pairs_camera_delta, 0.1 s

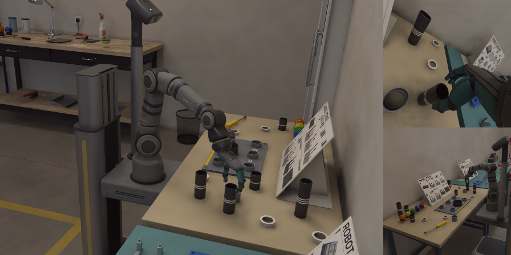R 132 182 1218, -5 93 36, 56 32 -76, 56, tips 13 5 104, 18 73 106, 3 73 105. Base. Camera 701, 5 -93 -36

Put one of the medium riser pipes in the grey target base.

position x=-1 y=+16 z=+6 grip=-1 thumb thumb_x=+0 thumb_y=+0 thumb_z=+0 index index_x=+0 index_y=+0 index_z=+0 middle middle_x=+0 middle_y=+0 middle_z=+0 | base forward=+0 left=+0 turn_left=+0.0
